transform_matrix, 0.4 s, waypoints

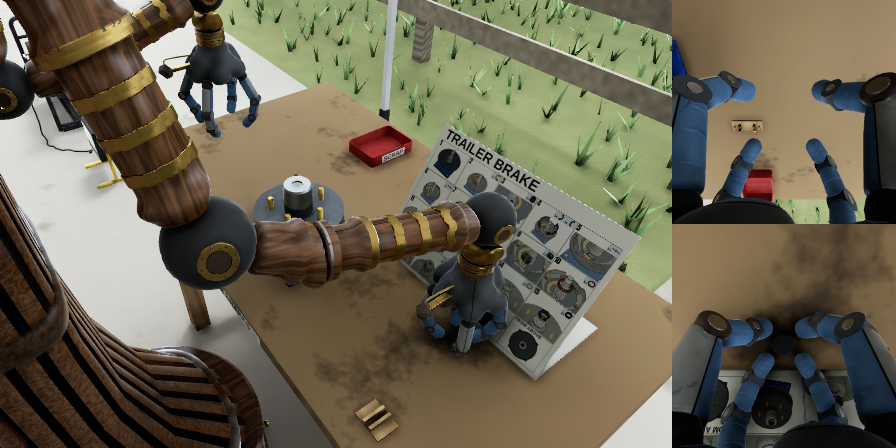R 548 -469 19, 0 0 -100, 71 70 0, 44, tips 0 -32 179, 31 0 179, 0 32 179, -31 0 179. L 434 204 199, 0 0 -100, -70 71 0, 89, tips 0 54 179, 54 0 179, 0 -55 179, -54 0 179. Base. Camera 22 -794 797, 45 60 -66, 81 -59 0
right matrix: -0.701 0.714 -0.001 0.548 0.714 0.701 0.002 -0.469 0.002 0.001 -1.000 0.019; gripper: 0.044; thumb: 0.000 -0.032 0.179; index: 0.031 0.000 0.179; middle: 0.000 0.032 0.179; ring: -0.031 0.000 0.179
left matrix: -0.712 -0.703 0.002 0.434 -0.703 0.712 0.003 0.204 -0.003 0.001 -1.000 0.199; gripper: 0.089; thumb: 0.000 0.054 0.179; index: 0.054 0.000 0.179; middle: 0.000 -0.055 0.179; ring: -0.054 0.000 0.179
base: 0.000 0.000 0.000

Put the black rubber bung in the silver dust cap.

right matrix: -0.701 0.713 -0.001 0.548 0.713 0.701 0.003 -0.468 0.003 0.001 -1.000 0.019; gripper: 0.041; thumb: 0.000 -0.030 0.179; index: 0.029 0.000 0.179; middle: 0.000 0.029 0.179; ring: -0.029 0.000 0.179
left thumb: 0.000 0.054 0.178; index: 0.054 0.000 0.178; ring: -0.056 0.000 0.178
